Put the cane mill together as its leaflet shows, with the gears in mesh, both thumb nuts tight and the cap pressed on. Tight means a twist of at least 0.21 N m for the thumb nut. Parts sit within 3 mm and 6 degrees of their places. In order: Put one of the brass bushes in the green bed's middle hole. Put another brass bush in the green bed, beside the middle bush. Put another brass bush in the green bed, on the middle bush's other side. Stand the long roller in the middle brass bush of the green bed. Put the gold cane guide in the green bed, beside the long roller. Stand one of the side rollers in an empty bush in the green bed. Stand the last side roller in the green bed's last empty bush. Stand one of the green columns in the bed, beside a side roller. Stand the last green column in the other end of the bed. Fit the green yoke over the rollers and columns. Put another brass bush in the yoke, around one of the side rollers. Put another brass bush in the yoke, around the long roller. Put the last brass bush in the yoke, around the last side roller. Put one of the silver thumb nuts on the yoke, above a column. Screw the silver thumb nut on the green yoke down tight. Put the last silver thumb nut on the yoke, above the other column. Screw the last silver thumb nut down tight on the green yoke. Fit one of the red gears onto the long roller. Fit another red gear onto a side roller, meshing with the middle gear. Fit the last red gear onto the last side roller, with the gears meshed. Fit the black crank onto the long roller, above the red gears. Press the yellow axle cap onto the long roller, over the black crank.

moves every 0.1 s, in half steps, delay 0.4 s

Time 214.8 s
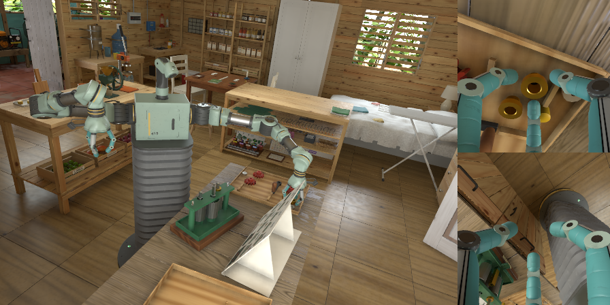C525 R386643535500600499500501600046t500469647i527516647m473515646e324610557 L610718591500600500544500410046t500531647i527485647m473485646e570639646

Lt500495500i495503500m504502500
Lt500495500m504502500
Lt500501500i501499500m504502500
Lt500497499i496502498m503502499
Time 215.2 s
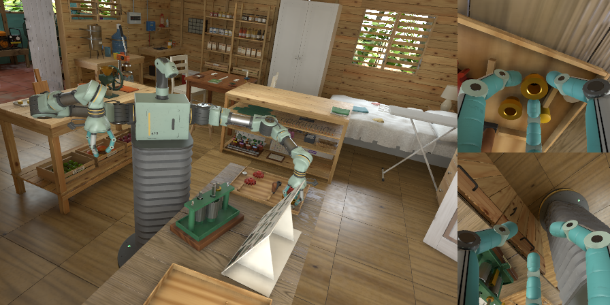C525 R386643535500600499500501600046t500469647i527516647m473515646e324610557 L610719591500600500544500410036t500526647i522488647m477487646e570639646

L498492501t500490496i487507494m510506495
L498476501t500486494i483510492m514508493
L494454501500502500500t500488495
L466434486500504500500i486509493
L436424468500508500500e499460504
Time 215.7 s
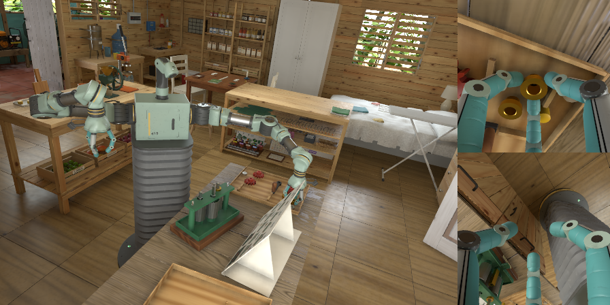C525 R386643535500600499500501600046t500469647i527516647m473515646e324610557 L610718591500600500544500410031t500524647i520489647m480488647e570639646

L400420446500510500500t500488495i485510492m515508493
L378420432500514500500t500486494i483511491m517509491
L368424426500514500500t500485493i481512489m519510490
L366426423500516500500t500484493i480512489
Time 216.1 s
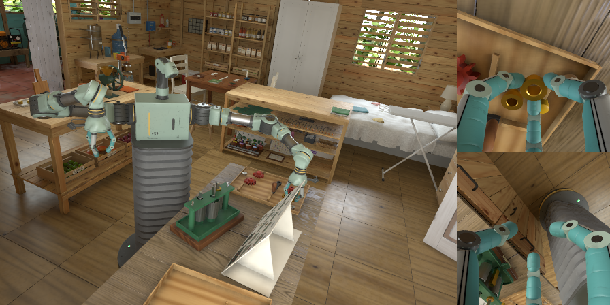C525 R386643535500600500500500600046t500469647i527516647m473515646e324610557 L609713590500600500543500410027t500522646i518489646m480489646e570636647

L366428425500514500500m519511490
L365428427500514502500
L365428429500514502500
L365426429500516502500
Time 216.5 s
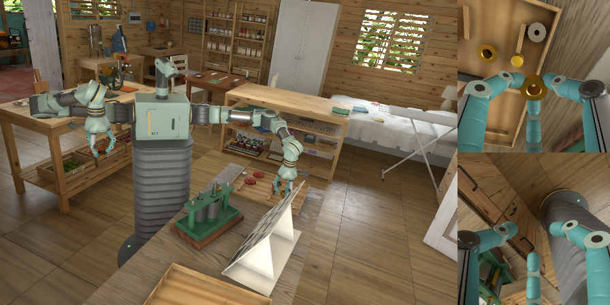C525 R386643535500600499500501600046t500469647i527516647m473515646e324610557 L589699579500600500536500407027t500522646i518490646m481489646e570629646

L362424431500516500500
L362424431500514500500e452448407
L362424432500514500500
L362422432500514502500
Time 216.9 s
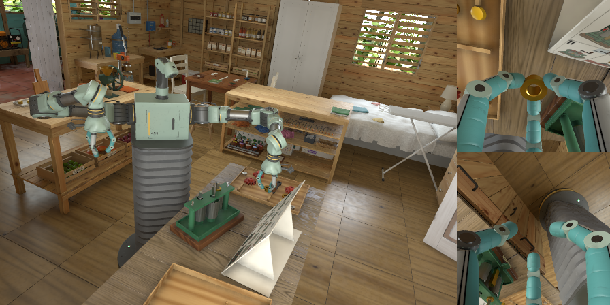C525 R386643535500600500500500600046t500469647i527516647m473515646e324610557 L565687565500600500528500404027t500521646i518489646m481489646e567623636

L362424431500516502500
L363424429500516502500
L368430432500514500500
L381440439500512500500i481513489
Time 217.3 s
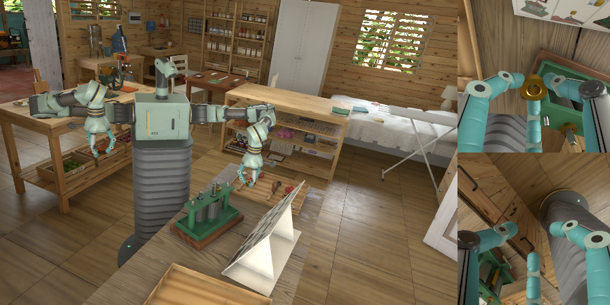C525 R386643535500600499500501600046t500469647i527516647m473515646e324610557 L538672551500600500517500401027t500521646i518489646m481489646e556612616

L411470458500510500500
L446502477
L479516493
L496510499
